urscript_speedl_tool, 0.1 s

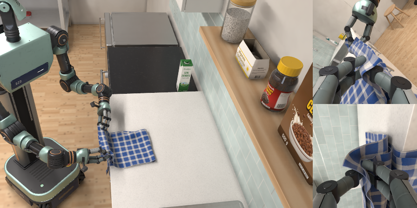R -135 1213 924, 92 20 33, -19 98 -7, 0, tips 0 -7 146, 12 4 148, -12 5 147. L -171 1211 1094, 9 22 -97, -58 80 13, 0, tips 0 5 146, 12 -6 147, -12 -6 148. Camera 2194, 6 68 73, 100 -9 0

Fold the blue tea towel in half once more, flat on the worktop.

speedl(in_tool([-0.009, 0.048, -0.021, 0.09, 0.03, 0.02]), a=5) # right
rq_move(255) # right
set_thumb([0.000, 0.000, 0.000]) # right
set_index([0.000, 0.000, 0.000]) # right
set_middle([0.000, 0.000, 0.000]) # right
speedl(in_tool([0.004, 0.058, 0.012, -0.05, 0.10, 0.15]), a=5) # left
rq_move(254) # left
set_thumb([0.000, 0.000, 0.000]) # left
set_index([0.000, 0.000, 0.000]) # left
set_middle([0.000, 0.000, 0.000]) # left
